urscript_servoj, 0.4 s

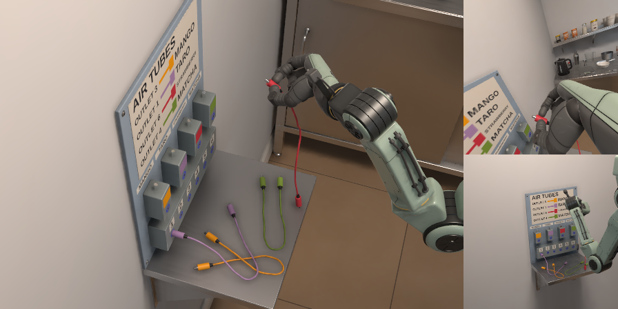R joints -14 20 131 -49 -99 90, 643 -36 380, 81 -1 -58, 0 -100 2, 0, tips 21 42 129, 25 68 132, 8 54 76, -14 52 67. Torso joints 731. Camera 420 879 1291, 20 -61 -77, -94 -33 1
servoj([-0.2376, 0.3539, 2.2819, -0.8541, -1.7361, 1.5722])
rq_move(255)
set_thumb([0.021, 0.042, 0.129])
set_index([0.025, 0.068, 0.132])
set_middle([0.008, 0.054, 0.076])
set_ring([-0.014, 0.052, 0.067])
set_torso([0.731])

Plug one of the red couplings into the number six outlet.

servoj([-0.2305, 0.3253, 2.2834, -0.8288, -1.7256, 1.5929])
set_thumb([0.022, 0.054, 0.123])
set_index([0.027, 0.056, 0.125])
